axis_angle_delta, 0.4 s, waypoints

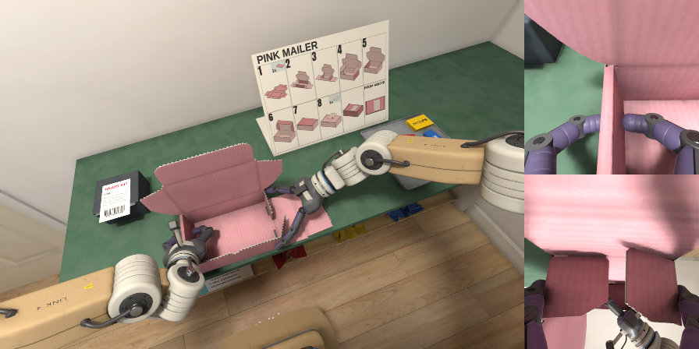R 426 -107 40, 2 83 -56, -100 2 0, 126, tips 0 -78 144, 0 76 145. L 469 107 22, 75 5 -66, 3 -100 -4, 13, tips 0 18 129, 0 -11 132. Base. Camera 179 -48 610, 55 -12 -83, -31 -95 -7

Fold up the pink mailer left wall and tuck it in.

right position: 0.0 0.3 -0.1; rotation: 0.10 1.00 0.02 0.1; gripper: 12.2; thumb: 0.0 1.3 0.4; index: 0.0 -1.8 0.6
left position: 0.0 -0.1 -0.5; rotation: 0.23 -0.88 0.41 0.8; gripper: 0.0; thumb: 0.0 -0.4 0.0; index: 0.0 0.6 -0.3
